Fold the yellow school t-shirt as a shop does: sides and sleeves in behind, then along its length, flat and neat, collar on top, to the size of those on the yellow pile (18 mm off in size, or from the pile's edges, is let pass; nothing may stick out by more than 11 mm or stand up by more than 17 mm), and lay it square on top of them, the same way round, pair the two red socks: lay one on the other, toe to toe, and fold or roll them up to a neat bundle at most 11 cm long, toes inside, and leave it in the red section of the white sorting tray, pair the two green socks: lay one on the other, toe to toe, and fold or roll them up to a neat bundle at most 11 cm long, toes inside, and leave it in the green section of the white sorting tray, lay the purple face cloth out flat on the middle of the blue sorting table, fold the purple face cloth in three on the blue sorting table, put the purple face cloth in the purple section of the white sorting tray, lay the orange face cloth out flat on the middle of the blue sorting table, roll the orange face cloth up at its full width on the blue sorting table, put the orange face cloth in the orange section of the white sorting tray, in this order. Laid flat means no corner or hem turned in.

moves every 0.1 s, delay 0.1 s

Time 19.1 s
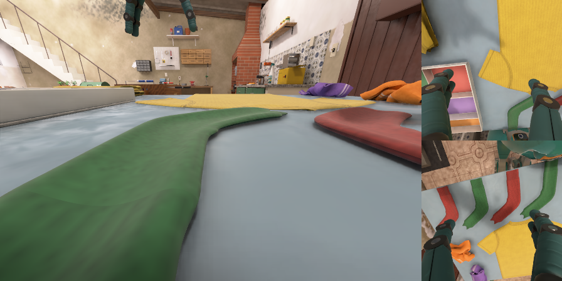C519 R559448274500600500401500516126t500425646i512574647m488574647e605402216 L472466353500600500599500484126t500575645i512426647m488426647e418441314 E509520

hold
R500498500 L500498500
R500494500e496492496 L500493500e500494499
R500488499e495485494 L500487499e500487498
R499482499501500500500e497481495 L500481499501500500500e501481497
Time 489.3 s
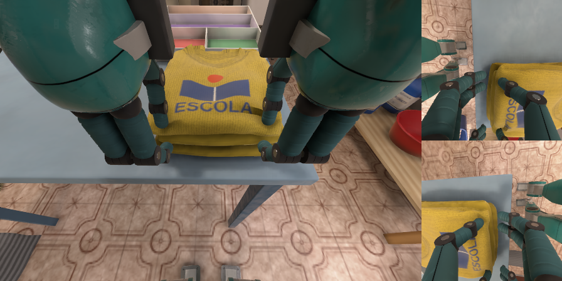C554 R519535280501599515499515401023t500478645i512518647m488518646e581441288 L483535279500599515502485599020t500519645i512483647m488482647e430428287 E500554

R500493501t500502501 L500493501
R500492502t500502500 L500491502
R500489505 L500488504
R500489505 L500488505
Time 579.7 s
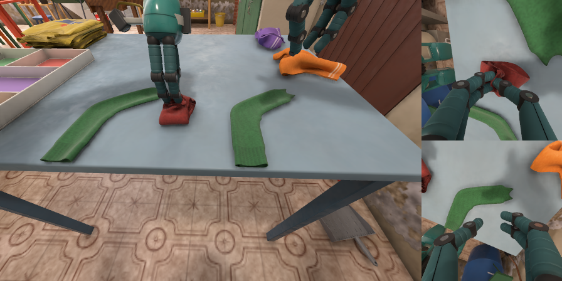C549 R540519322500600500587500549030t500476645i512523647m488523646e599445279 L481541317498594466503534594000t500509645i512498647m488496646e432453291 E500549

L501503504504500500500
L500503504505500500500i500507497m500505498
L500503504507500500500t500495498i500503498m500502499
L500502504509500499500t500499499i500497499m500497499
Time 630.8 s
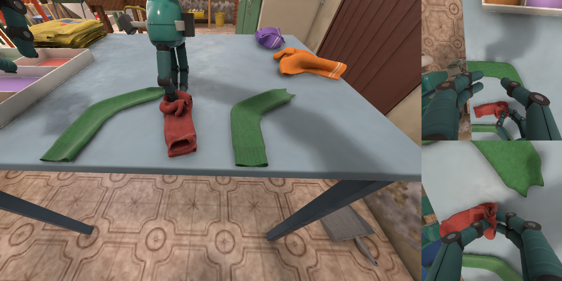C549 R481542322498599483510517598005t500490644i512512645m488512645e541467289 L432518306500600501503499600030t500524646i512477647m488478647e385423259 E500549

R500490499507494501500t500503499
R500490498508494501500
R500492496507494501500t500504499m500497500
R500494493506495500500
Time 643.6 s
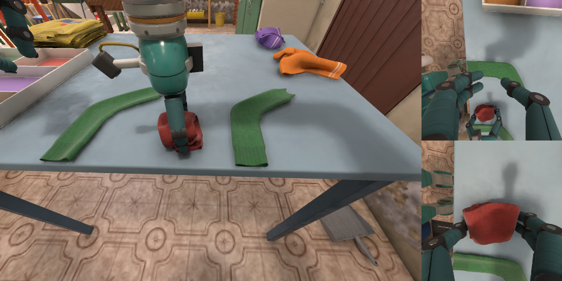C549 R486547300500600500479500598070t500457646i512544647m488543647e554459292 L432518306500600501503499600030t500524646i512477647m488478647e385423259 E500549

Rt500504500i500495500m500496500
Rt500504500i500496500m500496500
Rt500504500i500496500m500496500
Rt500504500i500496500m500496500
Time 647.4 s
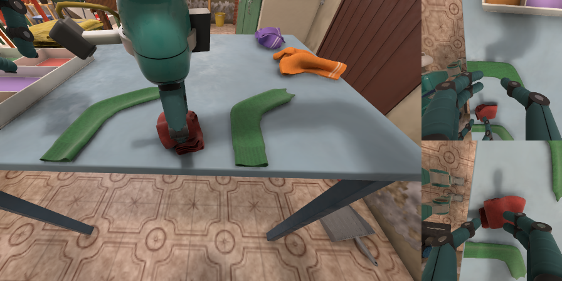C549 R487538293496599514476485596037t500473646i512527647m488527647e558450291 L432518306500600501503499600030t500524646i512477647m488478647e385423259 E500549

R501501494506498502500t500501500i500499500m500499500
R501502496506498502500t500499500
R500502497505499501500
R499503498503499501500
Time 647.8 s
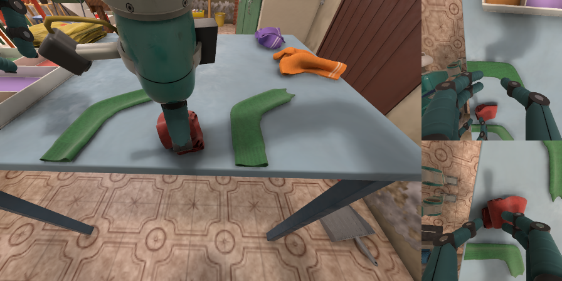C549 R488538291494597522474477594033t500475645i512525646m488525646e558449291 L432518306500600501503499600030t500524646i512477647m488478647e385423259 E500549

R499504499
R500506500
R500507500
R500508500
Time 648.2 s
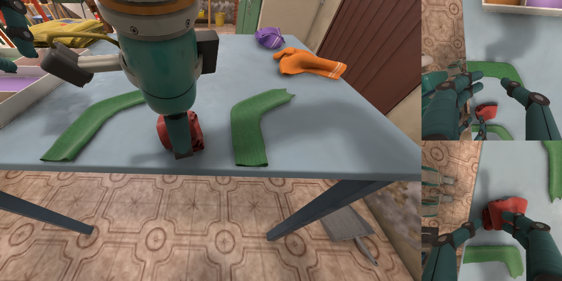C549 R488540291493597524474474593034t500474645i512525646m488525646e557451291 L432518306500600501503499600030t500524646i512477647m488478647e385423259 E500549

R499509500
R499508500
R500507500
R500506501
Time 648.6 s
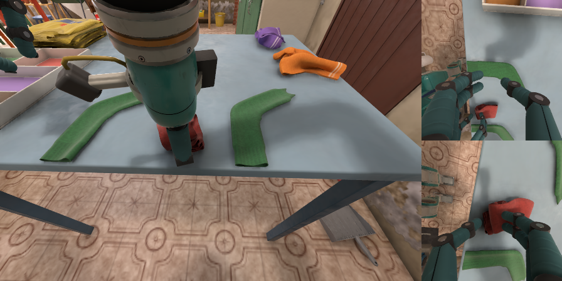C549 R487544291493597524474475593034t500474645i512525646m488525646e557453292 L432518306500600501503499600030t500524646i512477647m488478647e385423259 E500549

R500505500
R500502500
hold
hold
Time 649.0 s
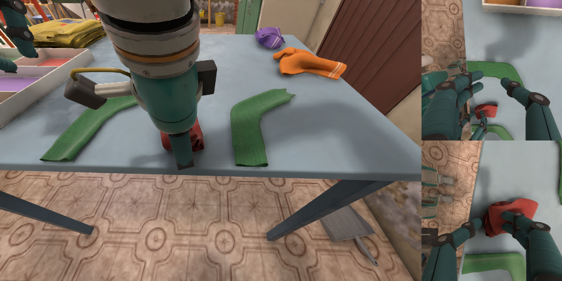C549 R487545291493597524474475593034t500474645i512525646m488525646e556454292 L432518306500600501503499600030t500524646i512477647m488478647e385423259 E500549

hold
R500501501i500501500
hold
R500502500
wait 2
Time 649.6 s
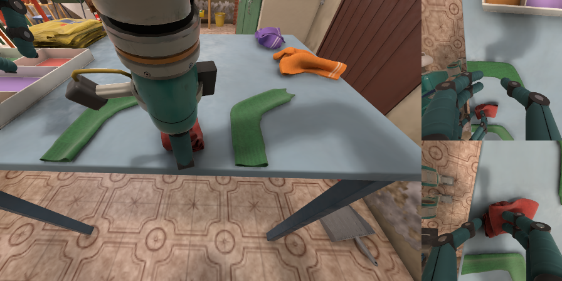C549 R487546291493597524474474593035t500474645i512526646m488525646e556455292 L432518306500600501503499600030t500524646i512477647m488478647e385423259 E500549

R500501501
hold
hold
R500501500i500500501
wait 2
R500498500t500498500i500502500m500502500
R500496500m500503501
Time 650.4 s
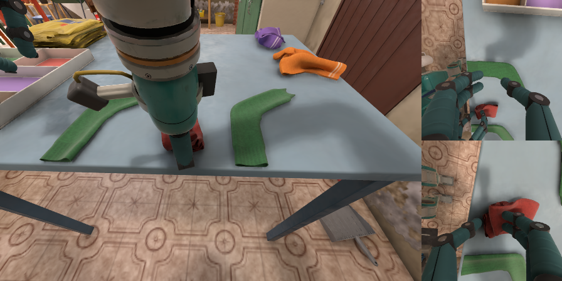C549 R487546291493597524474474593035t500474645i512525647m488525646e556455292 L432518306500600501503499600030t500524646i512477647m488478647e385423259 E500549

R500494500
R500493500t500498500i500504500m500504500
R500493500500499500500i500502500
R501495500500497500500m500501500
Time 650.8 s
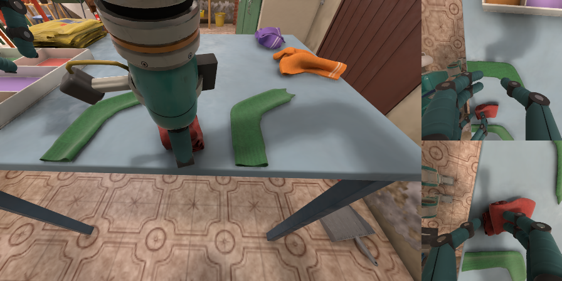C549 R488543291493597525473474593040t500471645i512529647m488529647e557453292 L432518306500600501503499600030t500524646i512477647m488478647e385423259 E500549

R502497500500494499500
R503498501500490499500m500499500
R504498502499488499500
R505498503499488500500
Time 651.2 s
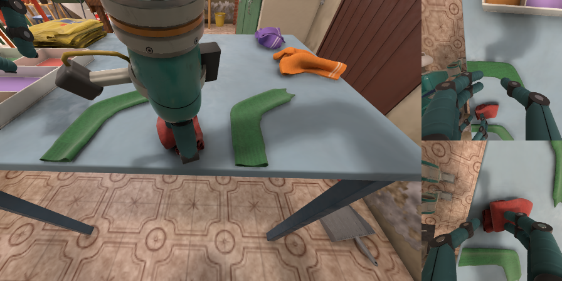C549 R488542291491597523463475589041t500471645i512529647m488529647e559451291 L432518306500600501503499600030t500524646i512477647m488478647e385423259 E500549

R507499503499489500500
R507499503499489499500
R507499503499488499500
R506499503499488499500
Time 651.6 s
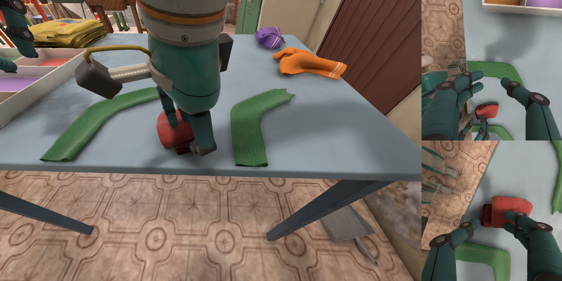C549 R491541293488597520448477582041t500471645i512529647m488529647e564449291 L432518306500600501503499600030t500524646i512477647m488478647e385423259 E500549

R506500502499488499500
R504500502499489500500
R502501502500492500500
R501502501500495500500
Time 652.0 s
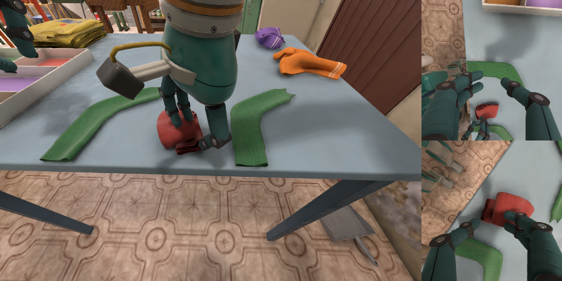C549 R493541294485597517435478573041t500471645i512529647m488529647e567448291 L432518306500600501503499600030t500524646i512477647m488478647e385423259 E500549

R500505500
R500507500
R500508500
R500507500
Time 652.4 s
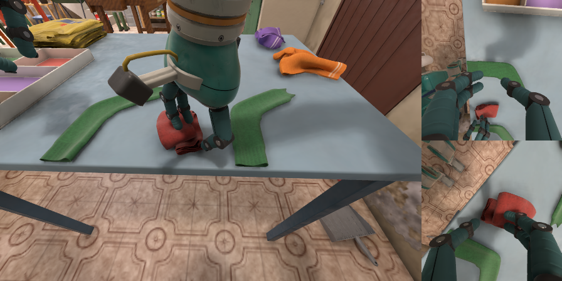C549 R493543294485598516433478571041t500471645i512529647m488529647e567450291 L432518306500600501503499600030t500524646i512477647m488478647e385423259 E500549

R500506500
R500504500
hold
R500501500
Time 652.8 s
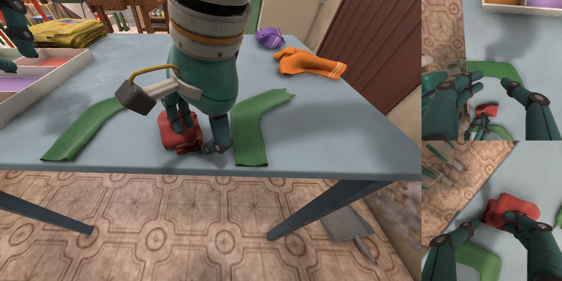C549 R493546294485598516433478571041t500471645i512529647m488529647e567451291 L432518306500600501503499600030t500524646i512477647m488478647e385423259 E500549

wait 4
R499501501i500500499
R499502501
Ri500501500
hold
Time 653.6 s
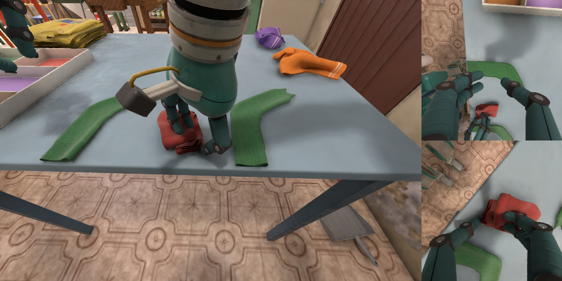C549 R493546294485597516433478571041t500471645i512528646m488529647e566452291 L432518306500600501503499600030t500524646i512477647m488478647e385423259 E500549

hold
R500501500
hold
hold
R500501500m500501499
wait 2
R499501500500501500500
R499502499500505500500i500501501m500500501
R498502499500508501500t500501500i500499500
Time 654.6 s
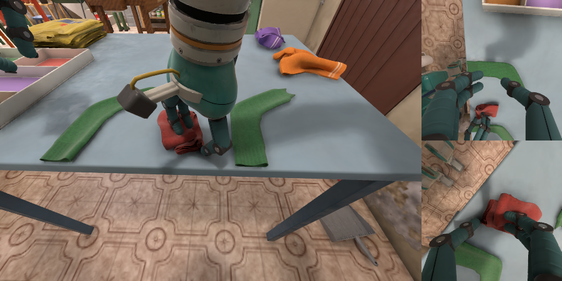C549 R493546294485597517434477572041t500471645i512529646m488529646e566452291 L432518306500600501503499600030t500524646i512477647m488478647e385423259 E500549

R497501499500509501500t500505499i500497499m500497500
R497501499501507500500t500507499i500495499m500495499
R497501501502505501500t500508498i500494499m500494499
R498501502t500505499
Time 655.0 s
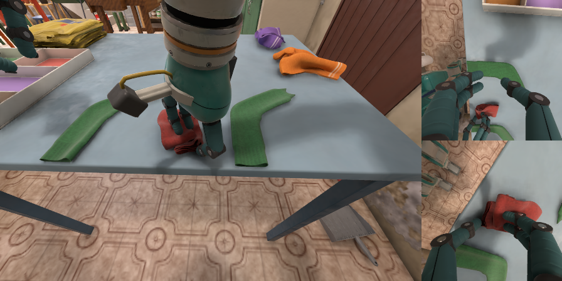C549 R492546294486597520443476578033t500476644i512525645m488527646e565454291 L432518306500600501503499600030t500524646i512477647m488478647e385423259 E500549

R499501503502500501500t500505499i500495500m500495499
R499501503502498501500t500504500i500495500m500495500
R499501502501497501500t500504500
R498500503501498501500t500504500i500496500m500496500
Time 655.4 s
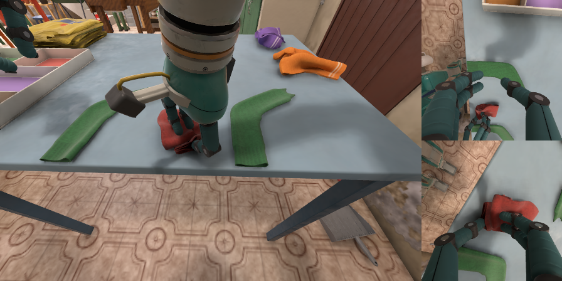C549 R491546295484596522443472577022t500482643i512520645m488521645e565454291 L432518306500600501503499600030t500524646i512477647m488478647e385423259 E500549

R498500503501498501500t500504500i500496500m500496500
R498501503t500504499i500496500m500496499
R499501503500499500500t500504499i500496500m500496499
Ri500497500m500496499
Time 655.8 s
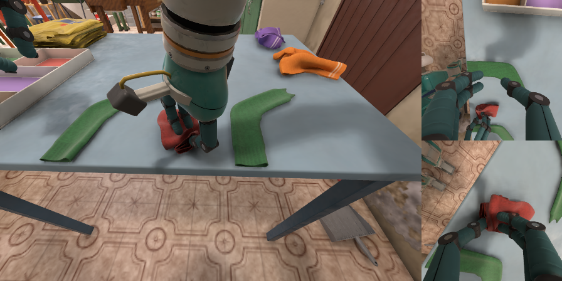C549 R490546296482596523441471576013t500486643i512515645m488517645e565454291 L432518306500600501503499600030t500524646i512477647m488478647e385423260 E500549

R499501501t500503500m500497500
Ri500498500
Rt500502500i500498500m500498500
Rt500503499i500497500m500497500
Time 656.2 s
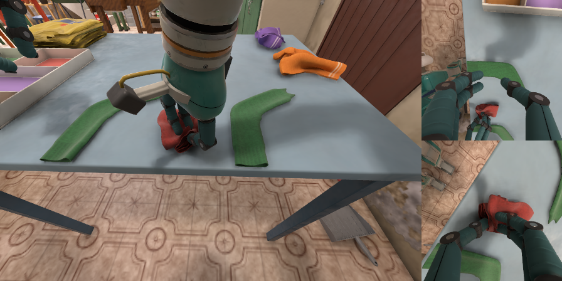C549 R490546296482596523441471575006t500489643i512512645m488513645e565454291 L432518306500600501503499600030t500524646i512477647m488478647e385423259 E500549

R500502500
Ri500497500
Rt500503500m500497500
hold
Ri500497499
Rt500504499i500496500m500496499
hold
hold
Rt500504499i500496499m500496499
hold
Ri500496499
Rt500504498i500495499m500495499
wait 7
R499497501
R499494502
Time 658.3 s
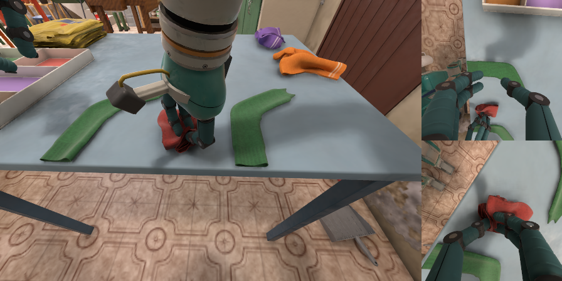C549 R490546296482596523441471575002t500491643i512510645m488511646e565454291 L432518306500600501503499600030t500524646i512477647m488478647e385423260 E500549

R497489504t500505499
R496485506
R495483506498503499500
R494484506496506497500t500505498i500496499m500495499
